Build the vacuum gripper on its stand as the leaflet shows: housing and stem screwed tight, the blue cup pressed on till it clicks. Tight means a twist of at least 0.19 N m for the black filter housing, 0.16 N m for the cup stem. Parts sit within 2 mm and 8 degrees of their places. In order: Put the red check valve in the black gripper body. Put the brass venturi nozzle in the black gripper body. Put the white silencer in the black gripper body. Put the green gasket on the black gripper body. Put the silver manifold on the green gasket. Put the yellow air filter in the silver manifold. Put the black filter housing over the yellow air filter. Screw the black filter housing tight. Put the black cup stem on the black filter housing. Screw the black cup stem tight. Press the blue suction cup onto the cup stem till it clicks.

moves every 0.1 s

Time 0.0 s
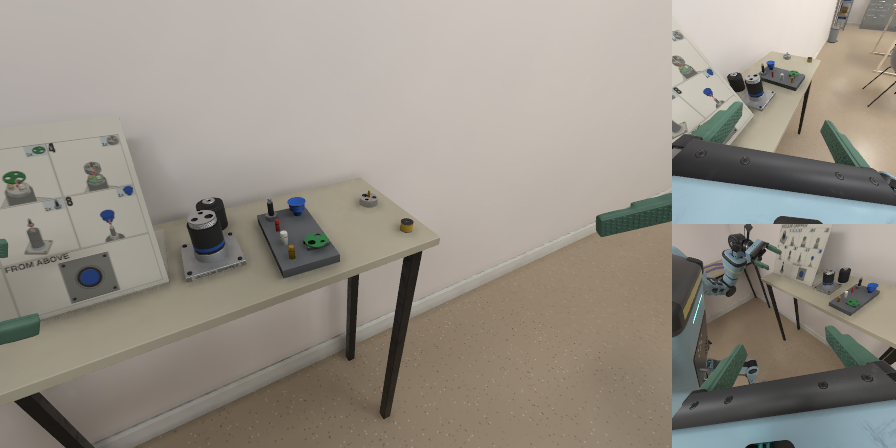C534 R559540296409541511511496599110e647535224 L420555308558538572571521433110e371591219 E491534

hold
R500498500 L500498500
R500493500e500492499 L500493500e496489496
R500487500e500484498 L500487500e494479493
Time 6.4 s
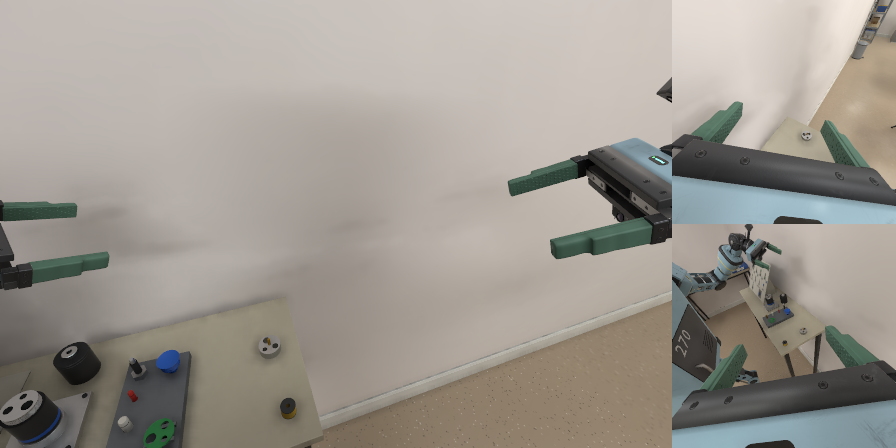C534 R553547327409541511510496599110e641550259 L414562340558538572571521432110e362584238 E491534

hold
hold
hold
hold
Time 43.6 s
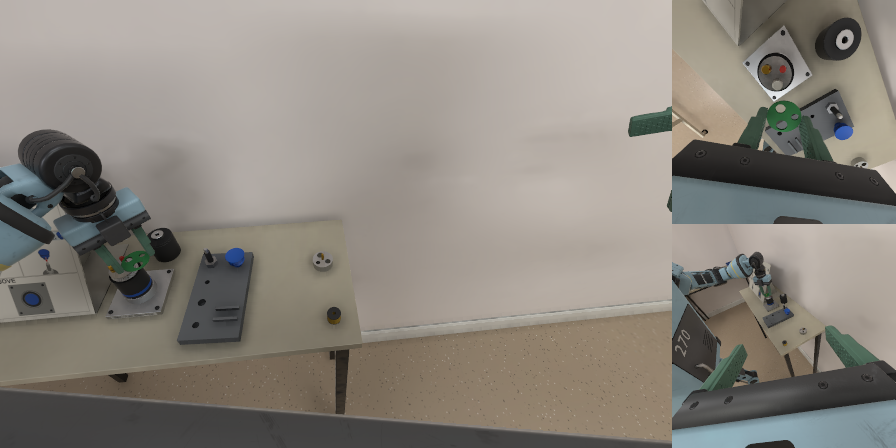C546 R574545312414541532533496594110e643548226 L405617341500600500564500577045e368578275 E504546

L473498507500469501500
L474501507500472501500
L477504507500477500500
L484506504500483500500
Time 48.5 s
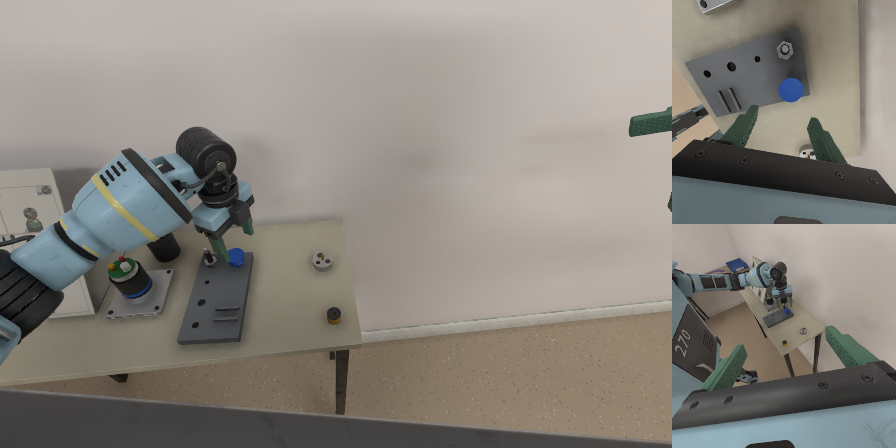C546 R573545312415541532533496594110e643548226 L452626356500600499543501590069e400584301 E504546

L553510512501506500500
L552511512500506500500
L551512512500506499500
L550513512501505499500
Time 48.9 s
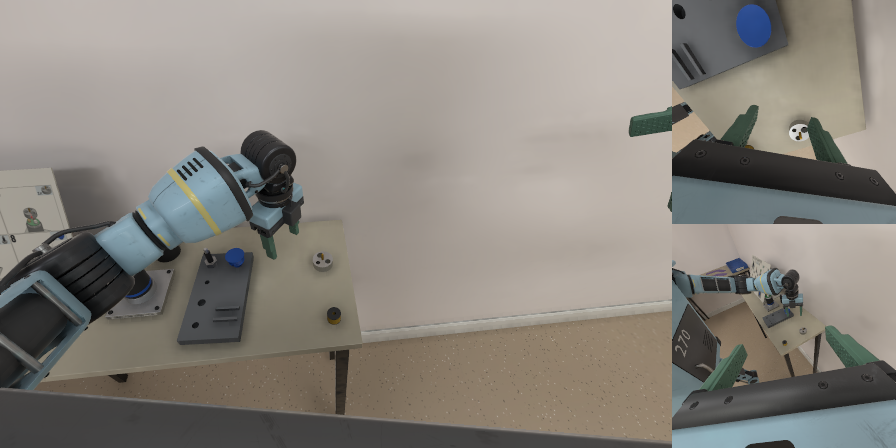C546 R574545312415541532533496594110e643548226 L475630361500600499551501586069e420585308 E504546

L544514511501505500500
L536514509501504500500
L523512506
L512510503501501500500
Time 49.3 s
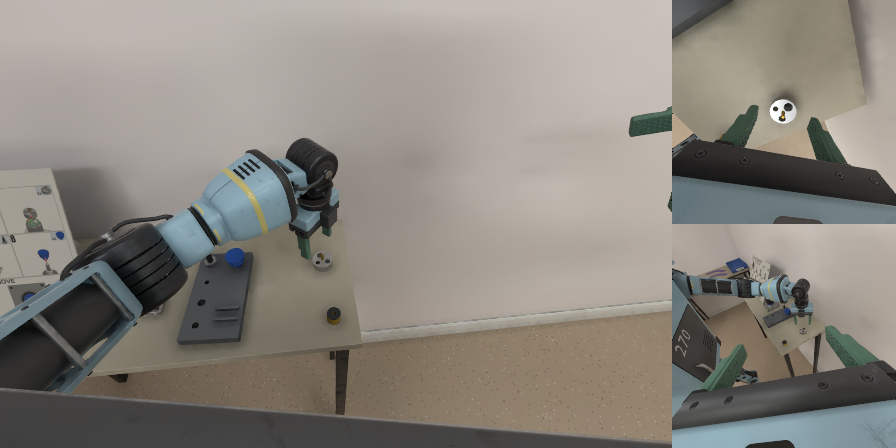C546 R574545312414541532533496594110e643548226 L490636364500600499556501583069e436583309 E504546

L505506501
hold
hold
hold
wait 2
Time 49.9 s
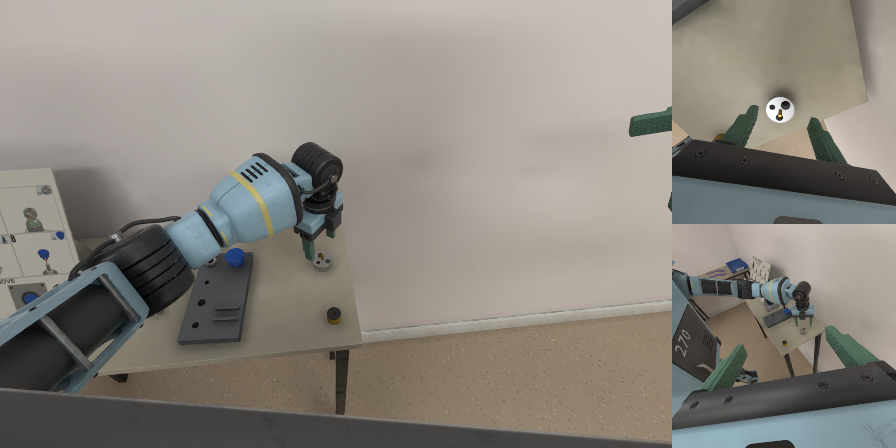C546 R573545312414541532533496594110e643548226 L492638365500600500556500583069e437584309 E504546

hold
L501504499
L502509497499501500500
L502516495
L501520495
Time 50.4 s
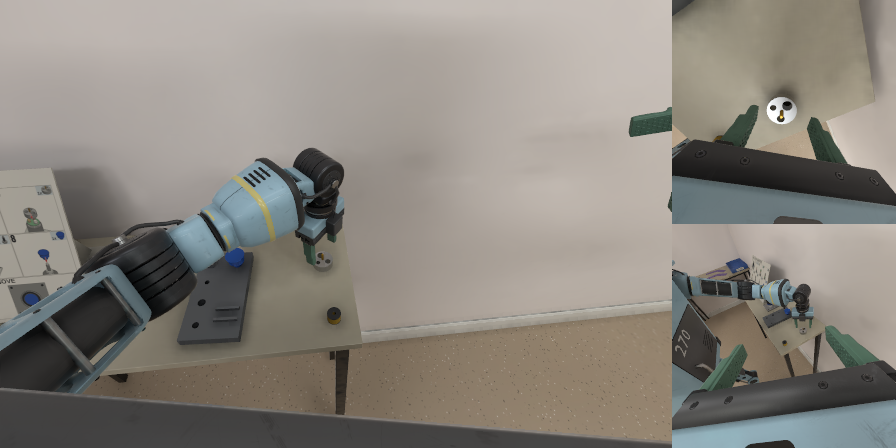C546 R574545312414541532533496594110e643548226 L492641364500600499557501582069e438585309 E504546

L500520497
L501516499500500499500
L501512500
L500509500
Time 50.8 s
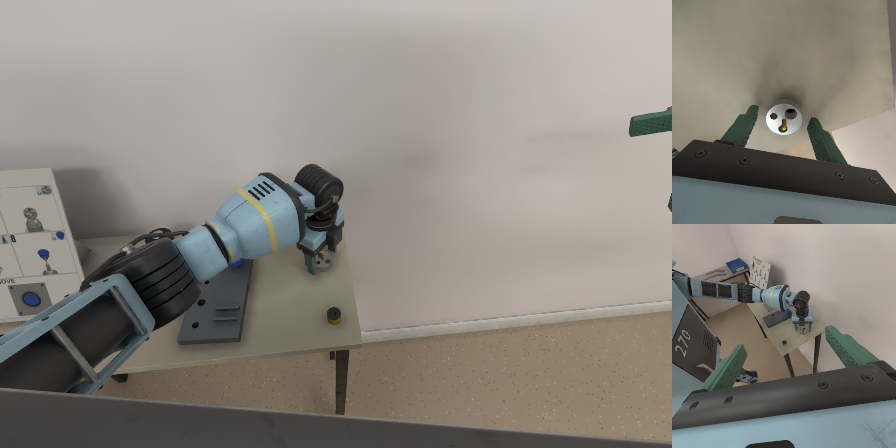C546 R574545312414541532533496594110e643548226 L492649363501600499557501582069e439588307 E504546

hold
hold
L500500500
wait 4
L500500500500500500460
L500500500500500500460
L500500500500500500460
hold
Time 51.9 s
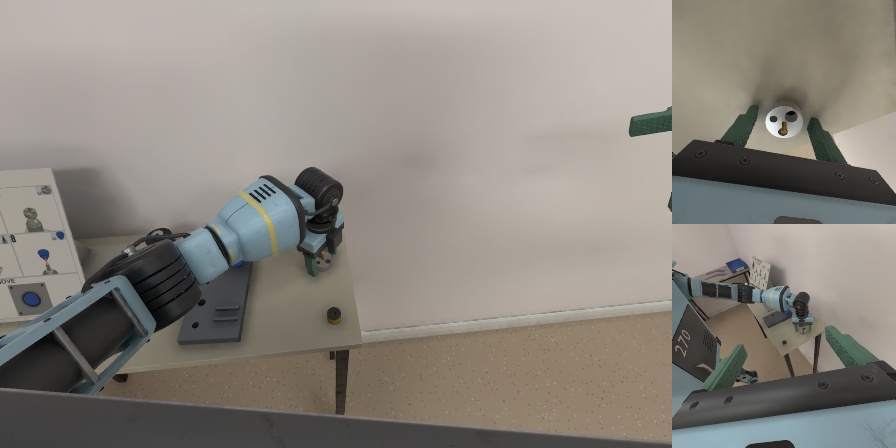C546 R574545312414541532533496594110e643548226 L492650363501600499557500582069e439588307 E504546

hold
hold
L500500500500500500460
L500500500500500500460
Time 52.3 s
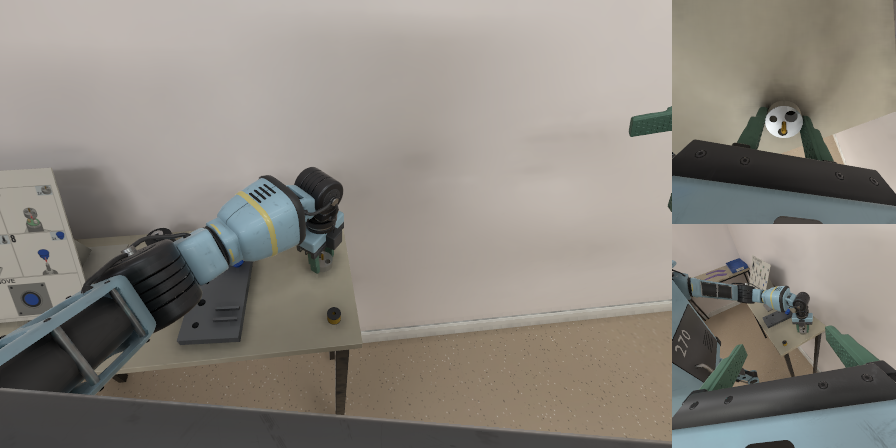C546 R574545312414541532533496594110e643548226 L492650363501600499557500582046e439588307 E504546

L500500500500500500490
L500500500500500500490
L500497500500500500490
L500493500500501500500
L497485500500505500500
L491476498500511500500
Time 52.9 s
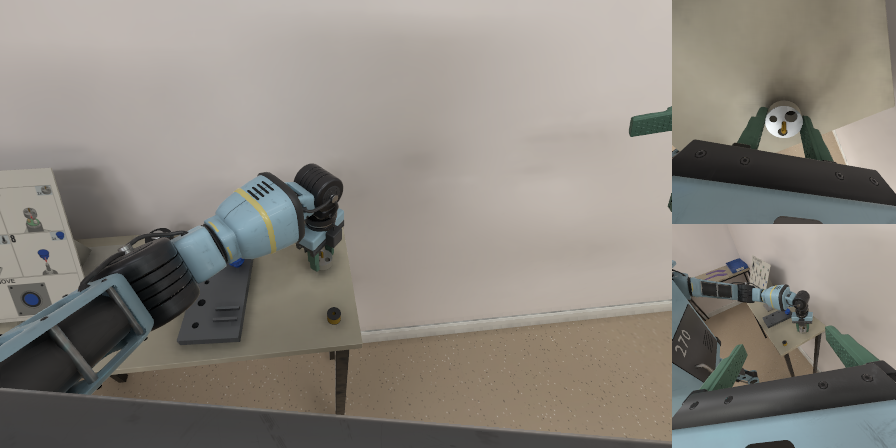C546 R574545312414541532533496594110e643548226 L492647363501600499559500580046e438587307 E504546

L481470496500518500500
L469468493500524500500
L458470491499528500500
L453474490499531500500
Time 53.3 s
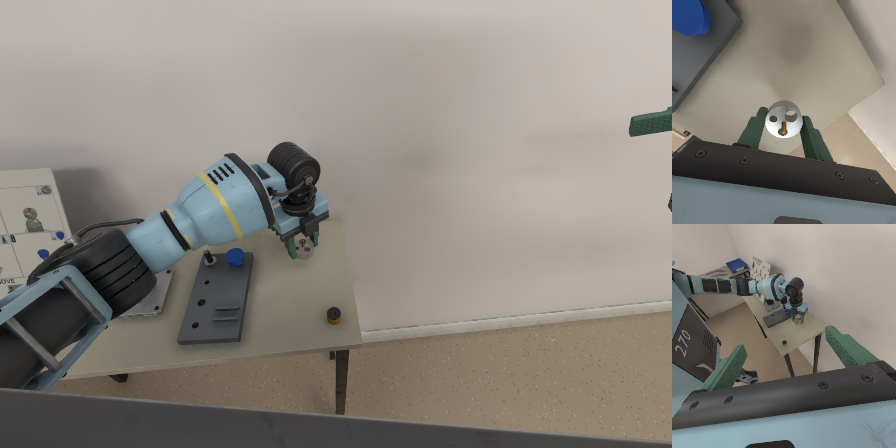C546 R573544312414541532533496594110e643548226 L480634360500600500582500557046e422584308 E504546

L451478490499533500500
L450481489499534500500
L449483489499535500500
L450485490500535500500
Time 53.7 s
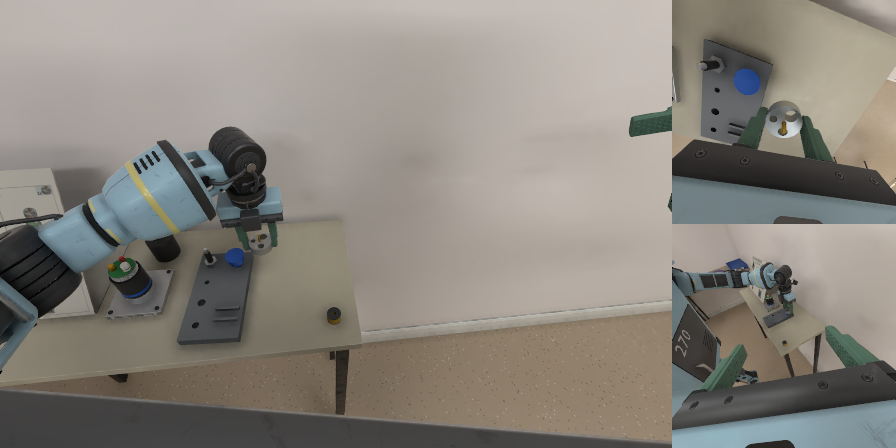C546 R574545312414541532533496594110e643548226 L458625356500600499600500509046e401579304 E504546

L450486490500534499500
L450488490499534500500
L450489489499534500500
L449490489500535500500
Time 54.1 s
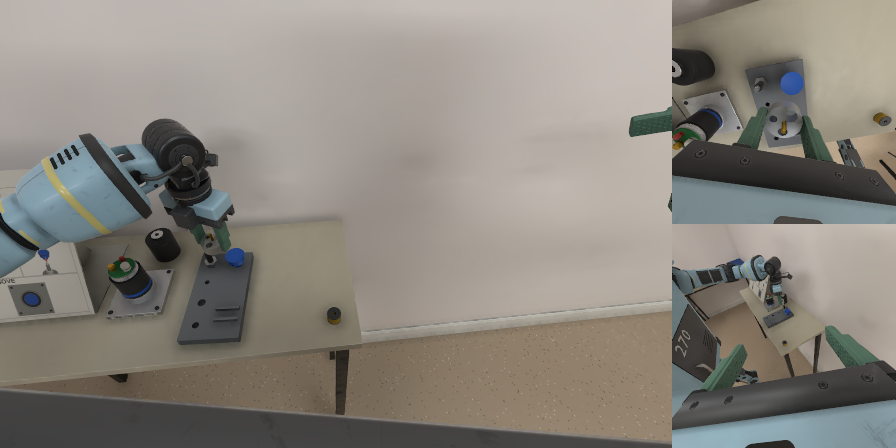C546 R574545312414541532533496594110e643548226 L437620352500600499591500459046e384573296 E504546

L448491489500534500500
L447493489500534500500
L446494489500533500500
L446496489500531500500
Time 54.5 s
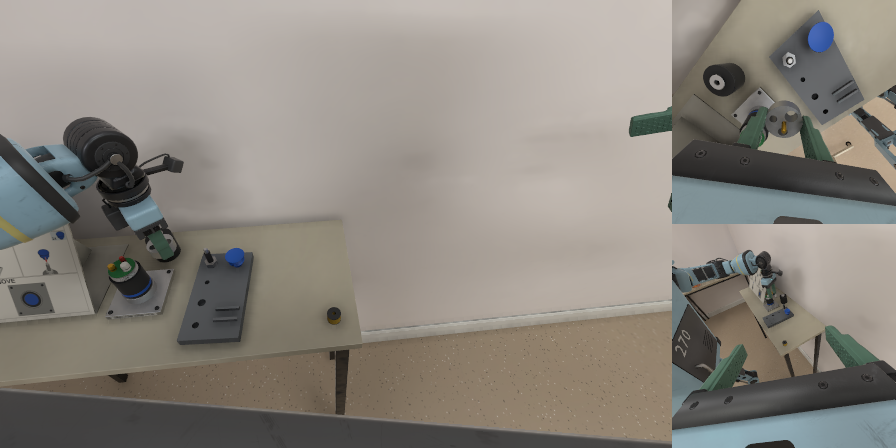C546 R574545312414541532533496594110e643548226 L414617348500600500560500420046e370567284 E504546

L452498490500527500500
L460501491500522500500
L471504494500515500500
L482507496500509500500
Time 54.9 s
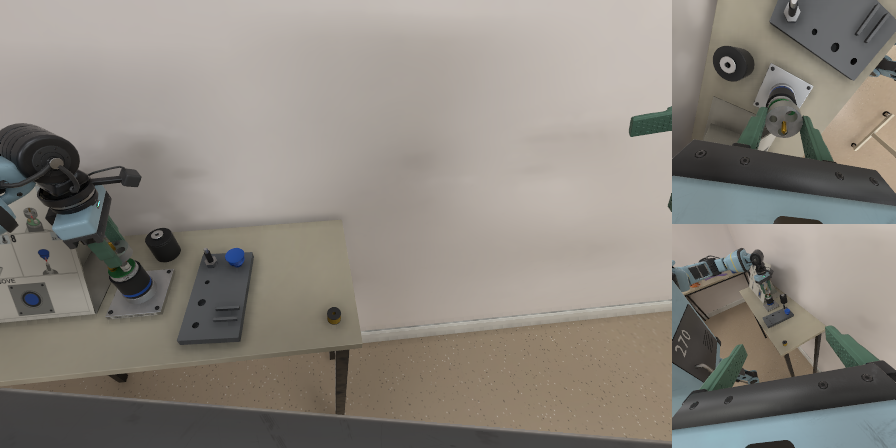C546 R574544312414541532533496594110e643548226 L396617345500600500531500405046e363563275 E504546

L492506498500505500500
hold
L500500500500501501500
hold
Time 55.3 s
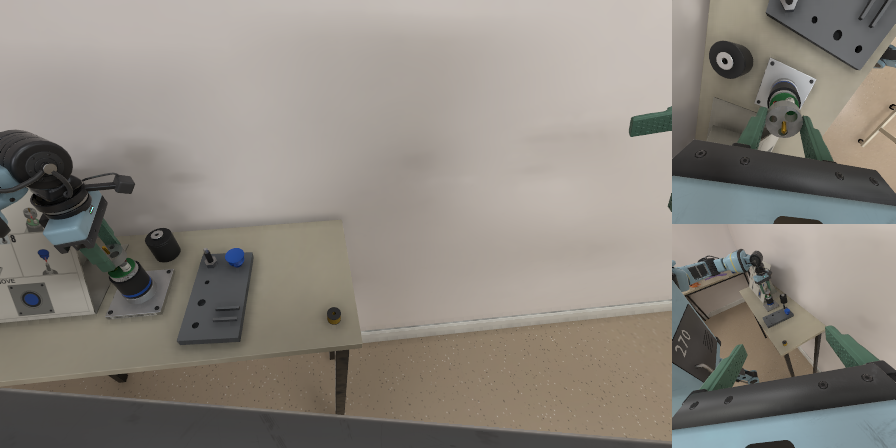C546 R574545312414541532533496594110e643548226 L394619344500600500527500404046e362563273 E504546

hold
L500500500
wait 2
L500501500
L501503500
L501505501
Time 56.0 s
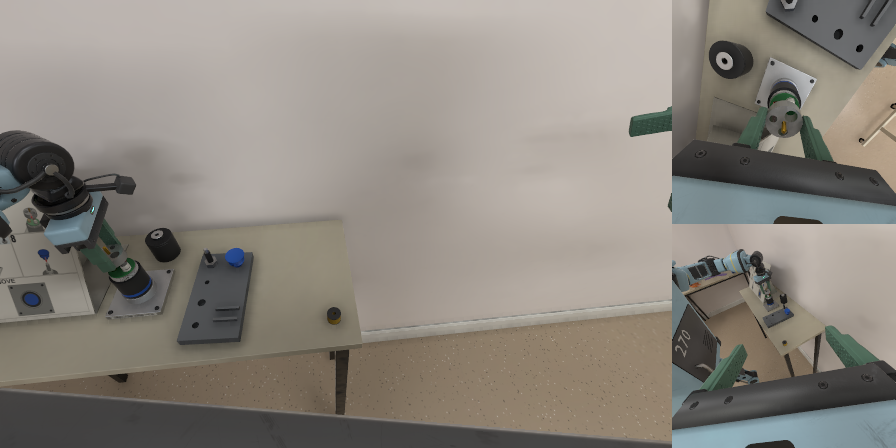C546 R573545312414541532533496594110e643548226 L394619344499600500527500404046e362563274 E504546

L501506501
L500506500
L500505500
L500505500
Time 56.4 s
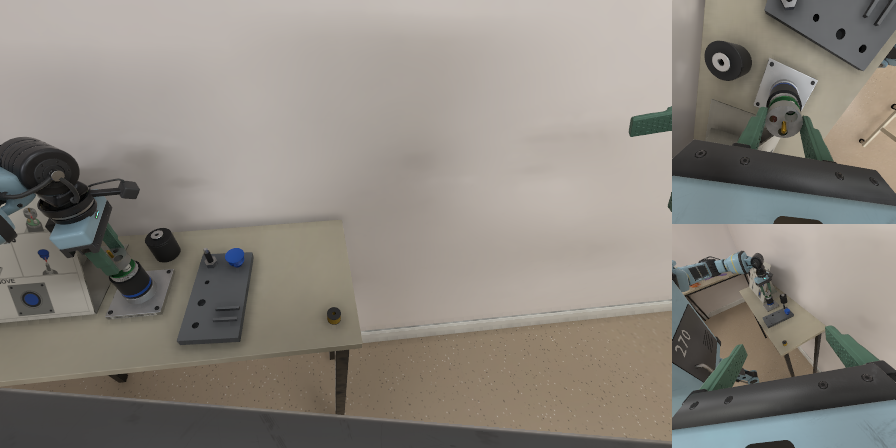C546 R573545312414541532533496594110e643548226 L394622344499600500527500404046e363564274 E504546

L500506500
L500506500
L500505500
L500505500
